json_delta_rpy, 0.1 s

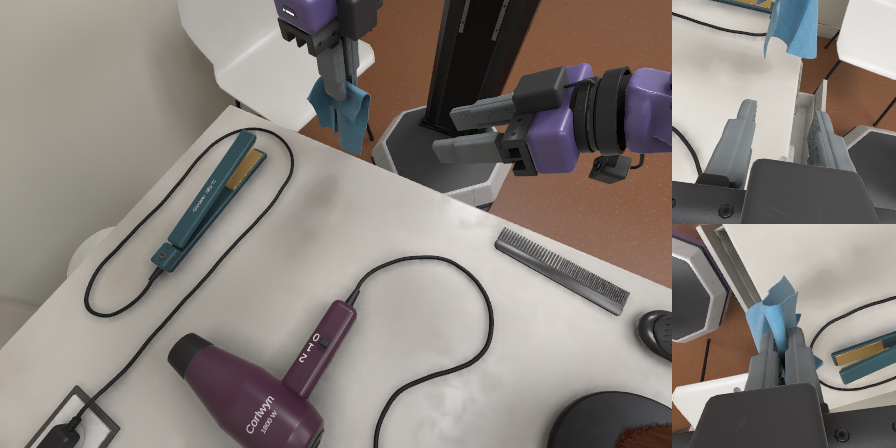R 569 -12 969, 0 0 -100, 97 -23 0, 9. L 551 131 931, 2 -82 -57, -100 -3 0, 43. Camera 830 180 1241, -32 -32 -89, -52 84 -12

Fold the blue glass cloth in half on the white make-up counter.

{"right": {"position": {"x": 0.5, "y": -1.7, "z": 3.0}, "rotation": {"roll": 0.0, "pitch": 0.0, "yaw": 2.8}}, "left": {"position": {"x": 2.6, "y": -3.4, "z": 1.1}, "rotation": {"roll": -0.7, "pitch": 0.0, "yaw": -0.3}}}
